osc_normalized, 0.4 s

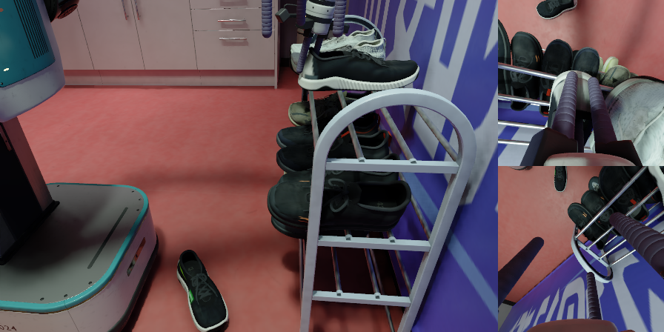R 709 -52 836, 0 0 -100, 0 100 0, 116. L 727 213 683, -21 1 -98, -46 88 11, 22. Camera 689 -682 955, -11 83 -54, 99 11 -3

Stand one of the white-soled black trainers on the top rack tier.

[0.000, 0.000, 0.000, 0.000, 0.000, 0.000, -1.00, 0.002, 0.003, -0.028, -0.009, 0.005, 0.000, 1.00]
